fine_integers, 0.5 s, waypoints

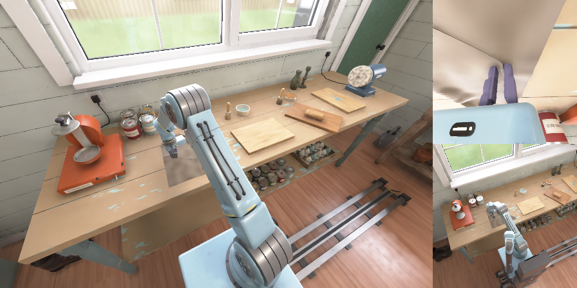R 616 111 895, -2 2 -100, -21 98 3, 12. Base. Camera 13 149 1526, 64 -31 -70, -43 -90 0
61647,11102,89494,3376,-31064,-397,1220,0,0,0

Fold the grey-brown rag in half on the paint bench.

61668,11136,89607,3379,-31108,-509,19,0,-20,1
